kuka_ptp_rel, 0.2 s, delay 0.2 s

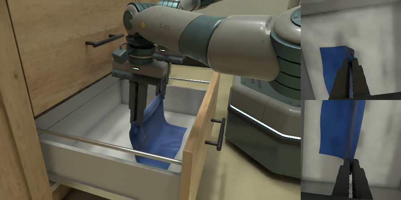R joints 74 -17 -97 72 71 -84 1, 504 251 247, 8 0 -100, 100 0 8, 7. L joints 27 64 -34 112 64 -90 124, 506 452 247, 8 0 -100, 100 0 8, 7. Torso joints 150. Camera 279 958 558, 32 -85 -42, -94 -35 0

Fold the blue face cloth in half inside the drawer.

R: PTP_REL {A1 -0.74, A2 -0.43, A3 -0.46, A4 -2.65, A5 -0.56, A6 1.07, A7 -1.81}
R: GRIP(6.3)
L: PTP_REL {A1 0.25, A2 -1.24, A3 -0.39, A4 -2.24, A5 -0.97, A6 1.05, A7 -1.30}
L: GRIP(6.6)
